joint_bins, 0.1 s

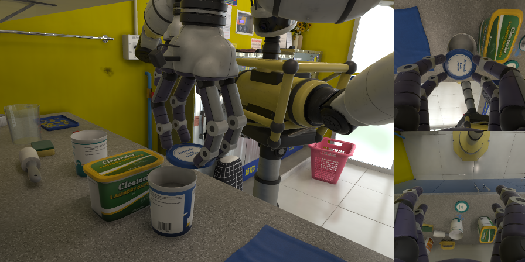R joints 109 11 -64 100 115 -115 -15, 467 0 262, 0 0 -100, -39 92 0, 202, tips 29 -117 235, 29 116 235, -29 116 235, -29 -116 235. L joints -35 126 55 102 -56 92 -27, 611 453 192, 1 -8 -100, 39 -92 8, 73, tips 30 48 235, 29 -51 235, -29 -51 235, -29 52 235. Torso joints 505. Camera 818 938 382, -39 -87 -29, -92 40 4

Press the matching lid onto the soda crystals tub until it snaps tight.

128 128 128 128 128 128 128 255 128 128 128 128 128 128 128 128 128 128 128 128 126 130 127 124 127 126 125 74 128 128 128 128 128 128 128 128 128 128 128 128 128
